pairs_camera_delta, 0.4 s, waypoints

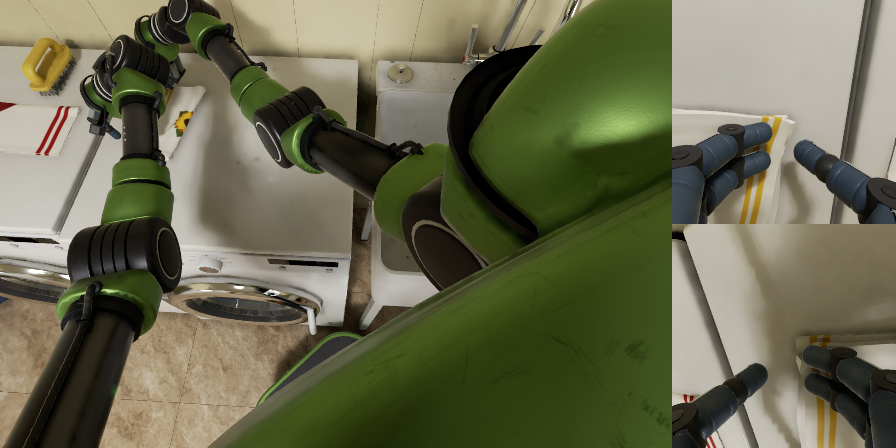R -434 -360 839, -43 30 85, 87 38 31, 26, tips 0 -21 145, 12 22 146, -12 22 147. L -465 -192 755, -30 39 87, -95 -24 -22, 16, tips 0 16 143, 12 -17 146, -12 -17 145. Camera 942, 0 -44 -90

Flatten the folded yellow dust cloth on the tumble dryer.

R: position x=+26 y=-38 z=-55 rotation rx=+0.0 ry=-0.1 rz=+0.0 grip=-1 thumb thumb_x=+0 thumb_y=+0 thumb_z=+0 index index_x=+0 index_y=-1 index_z=+0 middle middle_x=+0 middle_y=-1 middle_z=+0 | L: position x=+21 y=-14 z=-66 rotation rx=+0.0 ry=-0.1 rz=+0.0 grip=+8 thumb thumb_x=+0 thumb_y=+5 thumb_z=+2 index index_x=+0 index_y=-3 index_z=+1 middle middle_x=+0 middle_y=-4 middle_z=+1
